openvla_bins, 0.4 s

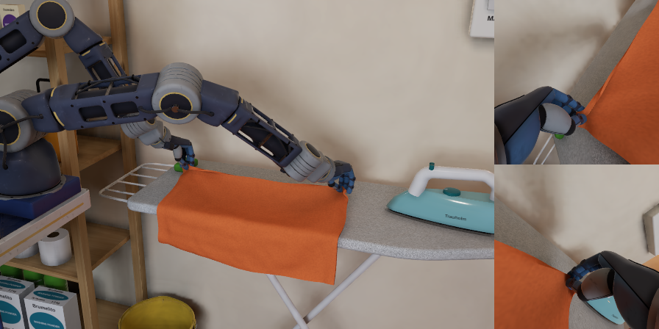R 245 63 1306, 31 74 59, 66 -62 43, 0, tips 14 38 101, 19 48 105, 8 48 106, -10 41 103. L -177 6 1452, 18 88 44, -61 45 -65, 0, tips 13 -40 102, 18 -51 106, 2 -47 105, -10 -42 102. Camera 1465, 0 -93 -36

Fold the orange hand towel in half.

152 118 191 139 160 123 0 128 128 128 128 128 128 128 128 128 128 128 128 151 120 192 155 124 118 0 128 128 128 128 128 128 128 128 128 128 129 128
